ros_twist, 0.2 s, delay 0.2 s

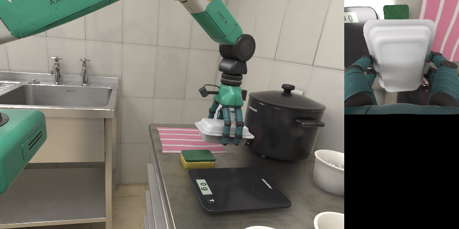R 241 -573 103, 1 0 -100, 100 0 1, 103, tips 18 -61 147, 18 59 147, -18 61 147, -18 -60 147. Camera -364 -280 357, 93 -20 -31, -18 -98 8

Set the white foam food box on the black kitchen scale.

twist: {linear: {x: -0.219, y: -0.007, z: -0.008}, angular: {x: 0.00, y: 0.00, z: 0.00}}
gripper: {position: 0.088}
thumb: {thumb_x: 0.000, thumb_y: 0.000, thumb_z: 0.000}
index: {index_x: 0.000, index_y: 0.000, index_z: 0.000}
middle: {middle_x: 0.000, middle_y: 0.000, middle_z: 0.000}
ring: {ring_x: 0.000, ring_y: 0.000, ring_z: 0.000}
